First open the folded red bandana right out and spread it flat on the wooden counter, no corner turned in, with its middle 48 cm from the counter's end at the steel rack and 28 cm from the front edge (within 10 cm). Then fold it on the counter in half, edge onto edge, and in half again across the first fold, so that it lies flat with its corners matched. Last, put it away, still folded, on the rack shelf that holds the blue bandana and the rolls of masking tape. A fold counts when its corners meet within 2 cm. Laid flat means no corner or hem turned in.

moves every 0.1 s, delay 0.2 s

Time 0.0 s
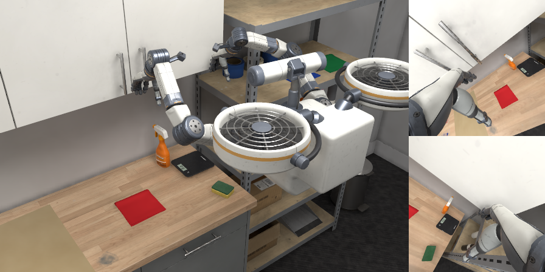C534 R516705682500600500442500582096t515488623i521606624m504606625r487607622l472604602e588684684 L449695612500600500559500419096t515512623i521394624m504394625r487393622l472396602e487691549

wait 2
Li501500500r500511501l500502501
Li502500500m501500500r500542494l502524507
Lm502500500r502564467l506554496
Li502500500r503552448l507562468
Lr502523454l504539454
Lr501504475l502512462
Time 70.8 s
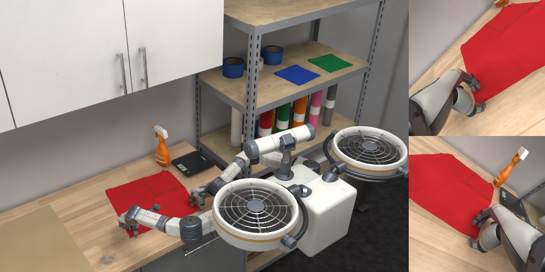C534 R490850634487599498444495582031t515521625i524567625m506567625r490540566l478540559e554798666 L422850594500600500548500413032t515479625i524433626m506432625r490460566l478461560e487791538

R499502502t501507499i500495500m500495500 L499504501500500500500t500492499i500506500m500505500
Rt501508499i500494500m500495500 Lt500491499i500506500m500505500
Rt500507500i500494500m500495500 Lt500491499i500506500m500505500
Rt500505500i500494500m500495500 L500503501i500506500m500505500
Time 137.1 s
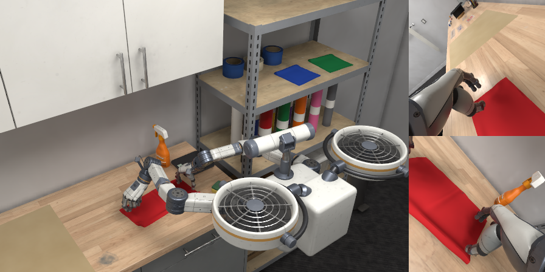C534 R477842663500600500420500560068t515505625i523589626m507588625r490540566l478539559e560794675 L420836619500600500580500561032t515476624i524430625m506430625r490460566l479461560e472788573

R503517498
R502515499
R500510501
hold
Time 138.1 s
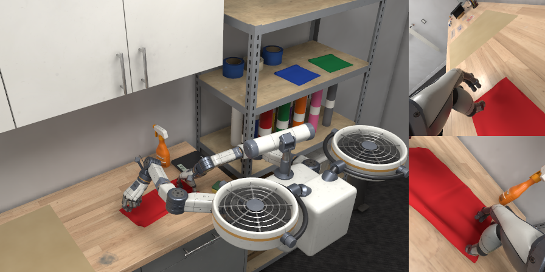C534 R478849662500600500420500560069t515505625i523589626m507589625r490540566l478539559e561799676 L420836619500600500579500561032t515476624i524430625m506430625r490460566l479461560e472788573

R500502500
R500502500
R500502500
R500502500
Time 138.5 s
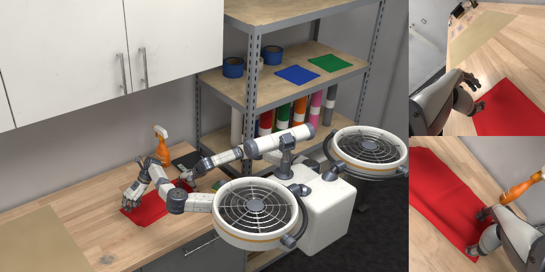C534 R478850662500600500420500560073t515503625i524591626m507591625r490540566l478539559e561799676 L420836619500600500579500561032t515476624i524430625m506430625r490460566l479461560e472788573

R500503500
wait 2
R499502501t501488499i500512500m500513500
R497502503t501486499m500515500
R496502503t501485497m499516499
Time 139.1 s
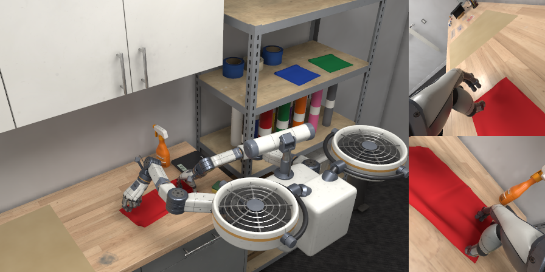C534 R478850662500600500420499560074t515502625i524591626m506591625r490540566l478539559e561799676 L420836619500600500579500561032t515476624i524430625m506430625r490460566l479461560e472788573

R497502503t500496499m499510499
R497502503t499502501
R497501502m500502501
R498502501m500497501
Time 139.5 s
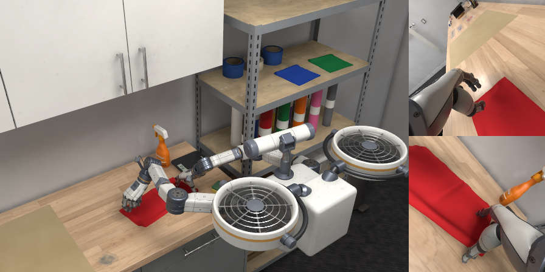C534 R477850663499600501420499560096t516488623i523602626m506608624r490540566l478539559e560800675 L420836619500600500579500561032t515476624i524430625m506430625r490460566l479461560e472788573

R498502501t500501500m501494500
R499502501m501493500
Rm501493500
Ri501502499m500495501
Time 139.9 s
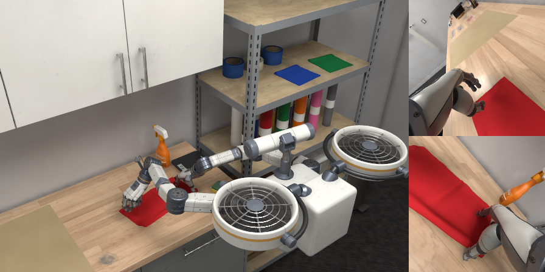C534 R476850664499600501420499560096t515491624i523601626m506606625r490540566l478539559e560800674 L420836619500600500579500561032t515476624i524430625m506430625r490460566l479461560e472788573

Rm500496501
Ri501502498
Ri501503498
Ri501505497
R501500500t500506500i500500498m500494500
R501495500i500500499
R501488501499500499500
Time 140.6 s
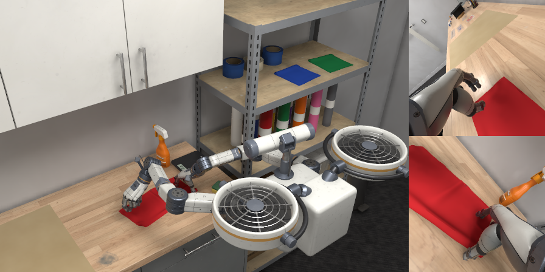C534 R476850664499600501420499560095t515492624i524600626m507602625r490540566l478539559e560800674 L420836619500600500579500561032t515476624i524430625m506430625r490460566l479461560e472788573

R502482502t500503500i500499500
R505482506500504500500t500500501i500496500
R509485510500509500500
R511488514500513500500t500499500
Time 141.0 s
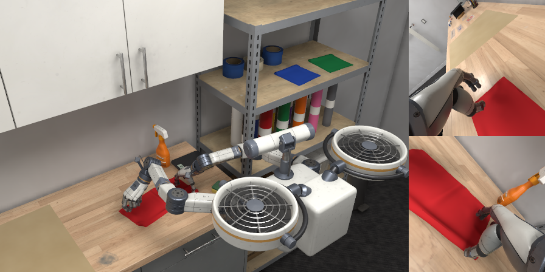C534 R477845664500600500420500561085t515498624i524599625m507597625r490540566l478539559e560797675 L420836619500600500579500561032t515476624i524430625m506430625r490460566l479461560e472788573

R513490515500513500500
R512491514500512499500
R509493511500509499500
R505496507500505500500
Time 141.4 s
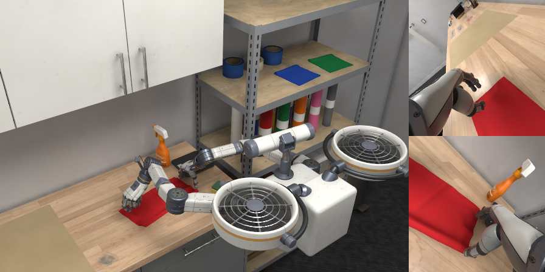C534 R482840670500600500433500574084t515498624i524595625m507596625r490540566l478539559e562794678 L420836619500600500580500561032t515476624i524430625m506430625r490460566l479461560e472788573

R502499503500502500500
hold
hold
R508494498t500507500i500493500m500494500
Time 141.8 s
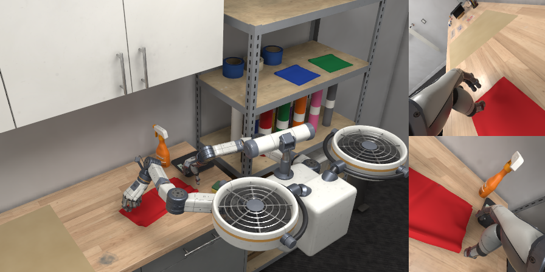C534 R484838673500600500438500578084t515497624i524595625m507596625r490540566l478539559e563793678 L420836619500600500579500561032t515476624i524430625m506430625r490460566l479461560e472788573

R517486496t500513500i500487500m500488500
R527477494t500512500i500487500m500488500e517483514
R535472493t500512500i500488500m500488500e524472516
R541471493t500511500i500488500m500488500e527472516
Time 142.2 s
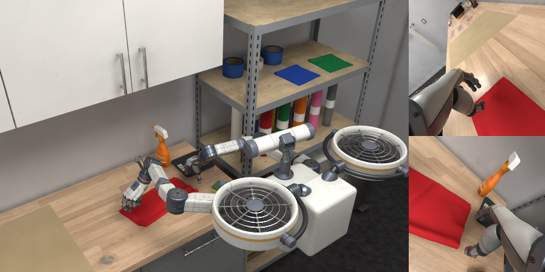C534 R489834672500600500438500578067t515506624i524586625m507588625r490540566l478539559e567790682 L420836619500600500580500561032t515476624i524430625m506430625r490460566l479461560e472788573

R544475495t500511500i500488500m500488500e528480516
R546482497t500509500i500488500m500488500
R548486498t500509500i500495500m500490500 L501501500500499500500
R548490499t500508500i500495500m500495500 L502504501500497500500
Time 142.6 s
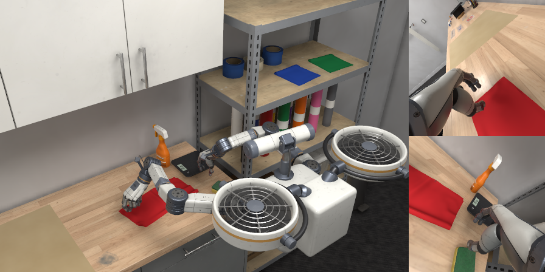C534 R506823669499600500438499578039t515519624i524572625m507574625r490540566l478539559e580781690 L420836619500600500579500561032t515476624i524430625m506430625r490460566l479461560e472788573

R550492501t500503500m500497500e538489513 L503509502500495500500
R550495502t500503500e542485510 L504515504500492500500
R549496501t500503499i500498499m500497499e542490508 L505519504500490500500
R549495501t499500500i500499500m499500500 L504520503500493500500
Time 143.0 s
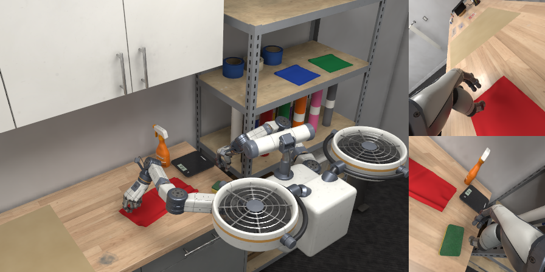C534 R528819669499600501438499578025t515526624i524565625m507566625r490540566l478539559e596777696 L421839619500600501576500565032t515476624i524430625m506430625r490460566l479461560e472789575

R548495501t500501500i500501500m499500500 L502519502e499503506
R539496501m500501501 L501514501
R529498500i500501500 L500509500500500500500
R515499500
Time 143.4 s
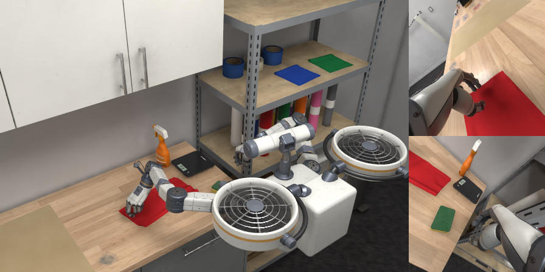C534 R548817670499600500438499578023t515528624i524565625m506565625r490540566l478539559e614776698 L422847620500600500570500571032t515476624i524430625m506430625r490460566l479461560e472790578

L500501500
R500500500
R500500500
hold
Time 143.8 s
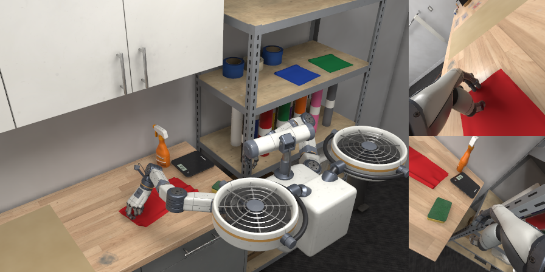C534 R554816670500600500438500578022t515528624i524566625m506566626r490540566l478539559e617777698 L422849620500600500570500571032t515476624i524430625m506430625r490460566l479461560e472791578

hold
L500501500t500503500i500497500m500497500
L500502500
L500503500
L500503500
L500503500
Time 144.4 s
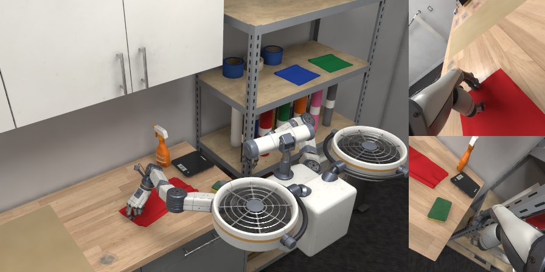C534 R554816670500600500438500578022t515528624i524566625m506566626r490540566l478539559e617777698 L422849620500600500570500571037t515479624i524427625m506428625r490460566l479461560e472791578

L500503500
L500504500
Li500500501m500499501
hold
hold
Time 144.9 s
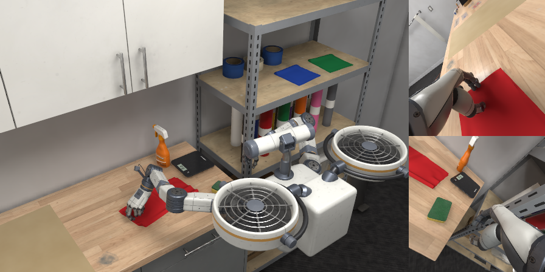C534 R554816670500600500438500578022t515528624i524566625m506566626r490540566l478539559e617777698 L422850620499600500570501571037t515479624i524427625m506428625r490460566l479461560e472791578

Lm500498501
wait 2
Lt500496500i500506500m500504500
hold
L500503500t500496500m500505500
Lt500496500i500506500m500505500
Li500506500m500504500
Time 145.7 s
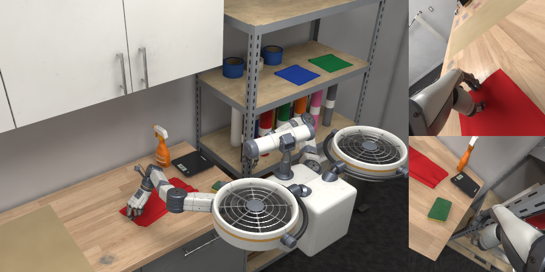C534 R554816670500600500438500578022t515528624i524566625m506566626r490540566l478539559e617777698 L422850620499600500570501571029t515476624i524432626m506432625r490460566l479461560e472791578

Lt500497500i500506500m500505500
Lt500496500i500506500m500505500
Li500506500
L500504500t500496500i500506500m500505500
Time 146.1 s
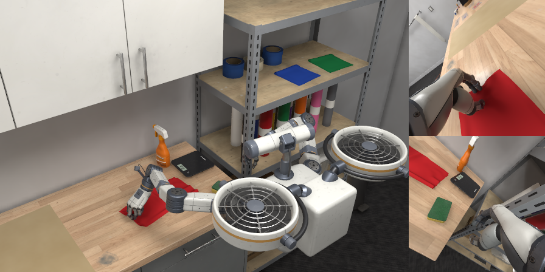C534 R554816670500600500438500578022t515528624i524566625m506566626r490540566l478539559e617777698 L422850620499600500570501571020t515473624i524438626m506437625r490460566l479461560e472791578

Lt499496500i500506500m500505500
Lt499496500i500506500
L501503500t500496500i500506500m500505500
Lt500495500i500506499m500505500
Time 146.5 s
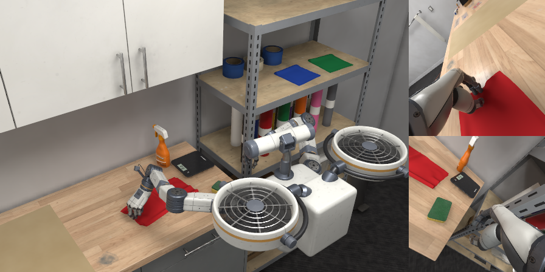C534 R554816670500600500438500578022t515528624i524566625m506566626r490540566l478539559e617777698 L422850620499600500570501571010t515468624i524445626m506443625r490460566l479461560e472791578

Lt500494500i499507498m500505500
Lt500494500m500505500
Lt500493499m500505500
L500504500t500493499m500505500
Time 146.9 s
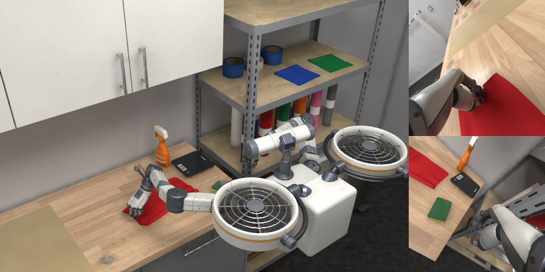C534 R554816670500600500438500578022t515528624i524566625m506566626r490540566l478539559e617777698 L422850620499600501570500571000t515464625i524453625m506448625r490460566l479461560e472791578

Lt500493500m500504500
L500503500t500493500m500500499
Lt500491499m500499500
Lt501490497i499500500m500504498
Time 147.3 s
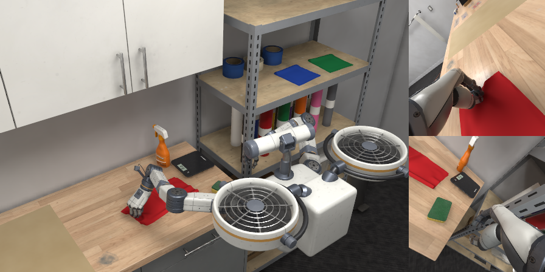C534 R554816670500600500438500578022t515528624i524566625m506566626r490540566l478539559e617777698 L422850620499600501570500571000t515462626i524452625m506451626r490460566l479461560e472791578

Lt502482493i498506498m499509497r500500498l500500498
Lt504473487i496511495m498514493r500500497l501500497
Lt504471485i496514494m498514492
Lr500500497l501499497
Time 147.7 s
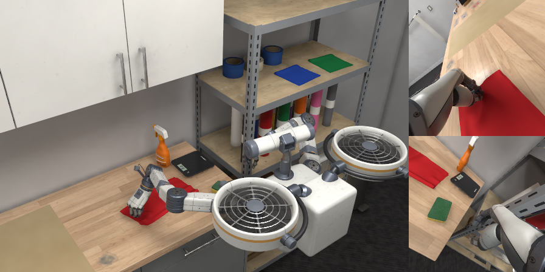C534 R554816670500600500438500578022t515528624i524566625m506566626r490540566l478539559e617777698 L422850621500600501570500571000t515457625i524451625m506453625r490460564l479461558e472791578

L500503500r500500497
Li500516493l500500498
Lr500500497l500500498
Ll500500498
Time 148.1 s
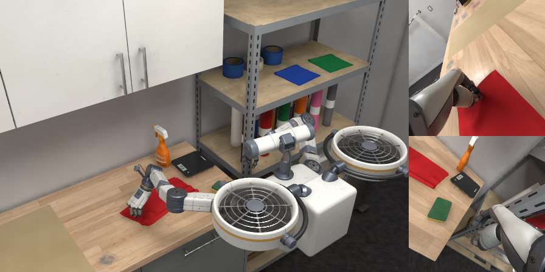C534 R554816670500600500438500578022t515528624i524566625m506566626r490540566l478539559e617777698 L422850621499600500570500571000t514457624i519450625m505455624r490460561l479460555e472791578

L500503500t503473487i495512494r500499497l500499498
Li494511495l500499498
Li494510495
L500498500t501486493i496504498m500502497r500500501l501500500
L500493499t500509500i499488501m501487501r500502503l501501504
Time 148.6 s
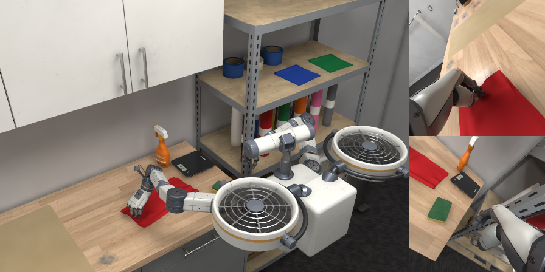C534 R554816670500600500438500578022t515528624i524566625m506566626r490540566l478539559e617777698 L422850621499600501570500571000t516453623i526453625m505456624r491459557l479459552e472791578

L500487499t500524502i500476501m501473502r500501506l500501504
L500483500t499529502i500475501m501470504l500501503
L500483500t499525502i499483500m500480501r500500503l500500502
L500485500t499512500i498491500m500491500r500500502l500500502
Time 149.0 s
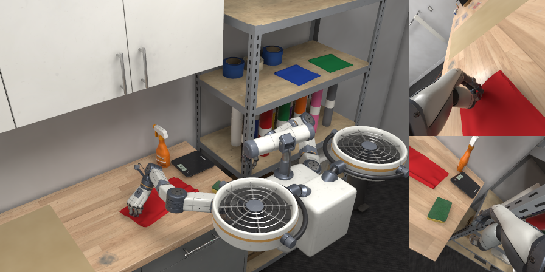C534 R554816670500600500438500578022t515528624i524566625m506566626r490540566l478539559e617777698 L422846620500600500570500571012t516465624i525437626m506438625r491460562l479460556e472790578

L501489501i499497499m500498499r500500502l500500502
L502492503l500500502
L503495503r499500502
L503497502l500500501
